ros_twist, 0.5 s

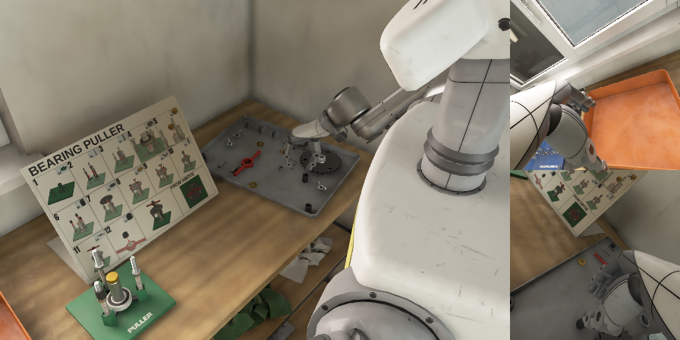R 382 -537 75, 0 0 -100, 99 14 0, 30, tips 15 28 134, 25 74 136, 6 73 135, -11 44 71. L 595 374 342, 0 0 -100, -99 -11 0, 104, tips 9 10 133, 25 -112 135, 6 -113 135, -11 -113 131. Base. Camera 88 408 854, 33 -70 -63, -91 -42 0

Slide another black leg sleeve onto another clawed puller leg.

right_twist: {linear: {x: -0.020, y: -0.038, z: -0.007}, angular: {x: 0.00, y: 0.01, z: 0.02}}
right_gripper: {position: 0.030}
right_thumb: {thumb_x: 0.000, thumb_y: 0.000, thumb_z: 0.000}
right_index: {index_x: 0.000, index_y: 0.000, index_z: 0.000}
right_middle: {middle_x: 0.000, middle_y: 0.000, middle_z: 0.000}
right_ring: {ring_x: 0.000, ring_y: 0.000, ring_z: 0.000}
left_twist: {linear: {x: 0.000, y: -0.001, z: 0.000}, angular: {x: 0.00, y: 0.00, z: 0.00}}
left_gripper: {position: 0.104}
left_thumb: {thumb_x: 0.000, thumb_y: 0.000, thumb_z: 0.000}
left_index: {index_x: 0.000, index_y: 0.000, index_z: 0.000}
left_middle: {middle_x: 0.000, middle_y: 0.000, middle_z: 0.000}
left_ring: {ring_x: 0.000, ring_y: 0.000, ring_z: 0.000}
cmd_vel: {linear: {x: 0.000, y: 0.000}, angular: {z: 0.000}}
